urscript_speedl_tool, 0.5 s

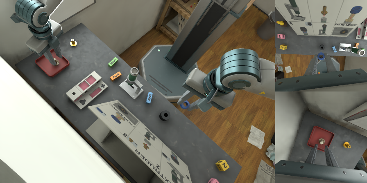R -232 700 405, 1 100 0, 46 0 89, 32. L 272 539 178, 0 100 0, -85 0 52, 30. Camera 1543, 17 92 36, 98 -18 0

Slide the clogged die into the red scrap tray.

speedl(in_tool([-0.094, -0.007, -0.001, 0.04, -0.06, -0.16]), a=5) # right
rq_move(192) # right
speedl(in_tool([0.000, 0.000, 0.000, 0.00, 0.00, 0.00]), a=5) # left
rq_move(205) # left
